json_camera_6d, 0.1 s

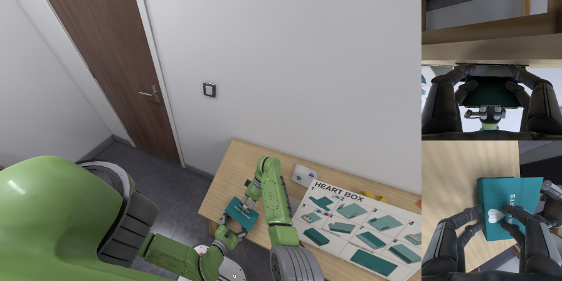R 176 317 689, -23 84 49, -59 27 -76, 33, tips 18 -24 146, 18 25 147, -18 25 147, -18 -25 147. L 129 378 673, 58 -24 78, -77 -47 43, 56, tips 18 36 147, 18 -36 147, -18 -36 147, -18 36 147. Base. Head 24 47. Camera 778, 0 -68 -73
{"right": {"position": [0.176, 0.317, 0.689], "rotation": [0.774, 0.463, -0.432, -0.588, 0.274, -0.761], "gripper": 0.033, "thumb": [0.018, -0.024, 0.146], "index": [0.018, 0.025, 0.147], "middle": [-0.018, 0.025, 0.147], "ring": [-0.018, -0.025, 0.147]}, "left": {"position": [0.129, 0.378, 0.673], "rotation": [-0.259, 0.852, 0.456, -0.771, -0.467, 0.434], "gripper": 0.056, "thumb": [0.018, 0.036, 0.147], "index": [0.018, -0.036, 0.147], "middle": [-0.018, -0.036, 0.147], "ring": [-0.018, 0.036, 0.147]}, "base": [0.000, 0.000, 0.000], "head": [0.424, 0.824]}

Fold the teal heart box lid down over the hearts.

{"right": {"position": [0.176, 0.320, 0.690], "rotation": [0.774, 0.462, -0.432, -0.589, 0.275, -0.760], "gripper": 0.035, "thumb": [0.018, -0.024, 0.146], "index": [0.018, 0.027, 0.147], "middle": [-0.018, 0.026, 0.147], "ring": [-0.018, -0.024, 0.147]}, "left": {"position": [0.128, 0.377, 0.672], "rotation": [-0.260, 0.851, 0.456, -0.771, -0.467, 0.433], "gripper": 0.056, "thumb": [0.019, 0.036, 0.146], "index": [0.018, -0.037, 0.147], "middle": [-0.018, -0.036, 0.147], "ring": [-0.018, 0.036, 0.147]}, "base": [0.000, 0.000, 0.000], "head": [0.424, 0.824]}
